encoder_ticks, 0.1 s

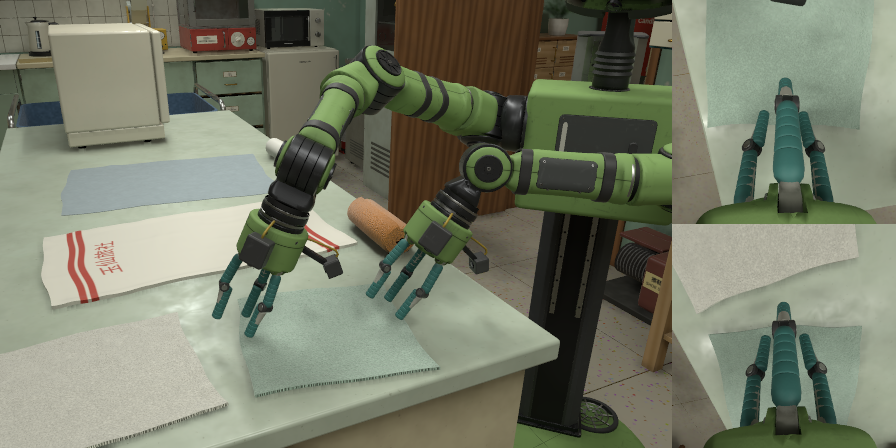R joints -61 145 32 59 108 -62 40, 629 -457 47, 23 -35 -91, -47 -86 21, 45. L joints 90 -18 -87 59 -105 61 -126, 512 -277 48, 31 -47 -82, -49 -82 29, 45. Torso joints 583. Camera 1226 -96 466, -87 -32 -38, -35 94 0
1353,3693,2408,2718,3282,1346,2506,45,3074,1848,1063,2723,856,2740,612,45,583

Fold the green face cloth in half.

1353,3692,2406,2722,3278,1353,2513,45,3070,1851,1059,2729,851,2733,617,45,583
